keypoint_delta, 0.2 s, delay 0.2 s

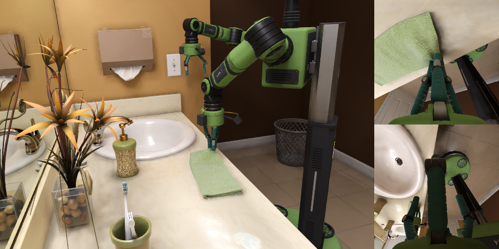R 20 218 1452, 0 100 0, 49 0 87, 102. L 78 425 1003, -1 100 -1, -16 1 99, 8. Camera 1272, -1 32 95, 100 4 0

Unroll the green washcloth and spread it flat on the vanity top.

R500500500 L497490500505500498503500506
